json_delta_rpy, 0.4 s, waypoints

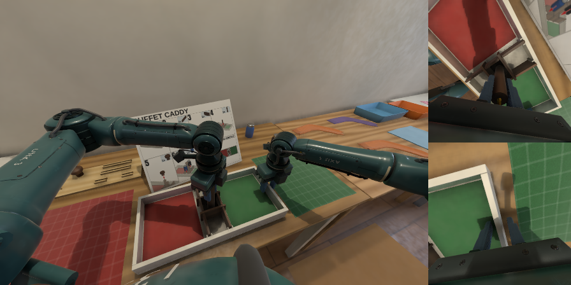R 476 -118 36, 0 0 -100, 50 -87 0, 32. L 362 78 111, 0 0 -100, 95 -31 0, 24. Base. Camera 114 17 503, 78 16 -61, 20 -98 0

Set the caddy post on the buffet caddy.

{"right": {"position": {"x": 0.0, "y": 0.0, "z": 0.1}, "grip": 0.00}, "left": {"position": {"x": 0.5, "y": 0.3, "z": -3.0}, "rotation": {"roll": -0.1, "pitch": 0.0, "yaw": 0.0}, "grip": 0.00}}
